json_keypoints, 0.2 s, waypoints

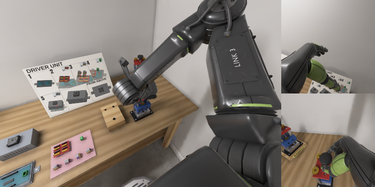R 427 -234 220, 61 -9 -78, -14 -99 1, 20, tips 15 23 124, 14 71 125, 6 45 63, -10 43 56, -22 42 51. L 398 194 608, 65 -64 -41, -76 -54 -37, 96, tips 15 12 123, 21 -106 124, 4 -106 125, -13 -107 122, -28 -104 102. Base. Head -29 45. Camera 94 -38 582, 62 -34 -71, -48 -88 0
{"right": {"points": [353.8, -223.1, 313.8, 430.1, -214.5, 219.5, 424.6, -253.8, 219.8], "thumb": [15.1, 23.4, 124.2], "index": [14.4, 71.4, 125.2], "middle": [6.2, 44.9, 62.7], "ring": [-10.0, 43.1, 55.8], "little": [-21.9, 41.6, 50.7]}, "left": {"points": [320.0, 270.2, 657.2, 354.1, 162.6, 586.3, 442.2, 224.9, 629.0], "thumb": [15.0, 12.0, 123.1], "index": [21.1, -105.7, 124.2], "middle": [4.0, -106.2, 125.3], "ring": [-12.6, -106.9, 121.5], "little": [-28.2, -104.4, 102.2]}, "base": [0.0, 0.0, 0.000], "head": [-0.500, 0.787]}

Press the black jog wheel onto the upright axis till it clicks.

{"right": {"points": [354.1, -223.2, 308.9, 429.4, -222.1, 214.7, 426.0, -246.2, 214.8], "thumb": [16.8, 52.5, 114.4], "index": [19.2, 42.4, 115.2], "middle": [6.2, 44.6, 62.9], "ring": [-10.0, 42.7, 55.8], "little": [-21.4, 41.3, 50.9]}, "left": {"points": [319.9, 270.2, 657.3, 354.0, 162.7, 586.3, 442.0, 224.9, 629.1]}}
